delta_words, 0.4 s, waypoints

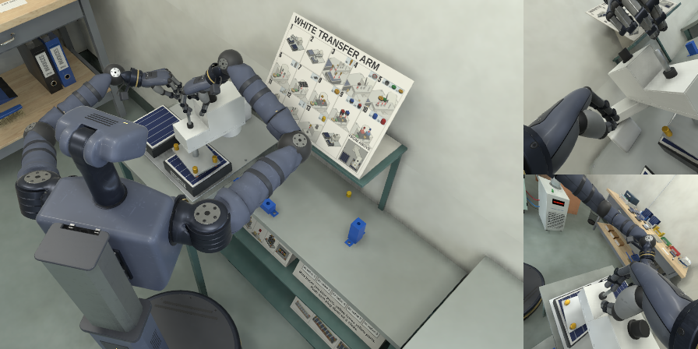R -227 1032 1083, -9 99 -6, -98 -8 19, 25, tips 15 27 124, 24 66 125, 6 67 125, -10 40 66, -21 39 59. L -314 1114 1248, 51 85 9, -84 52 -13, 0, tips 11 -40 124, 23 -48 125, 6 -51 125, -10 -41 61, -22 -40 55. Base. Camera 2101, -1 78 62, 100 2 0

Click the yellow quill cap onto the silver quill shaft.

R right 76 down 50 near 47 cw 27 open 1t500499500i500501500m500501500r500500500l501500500 L right 1 tipaway 0t499497499i500500500m500502499r500500501l500500500 B500500500
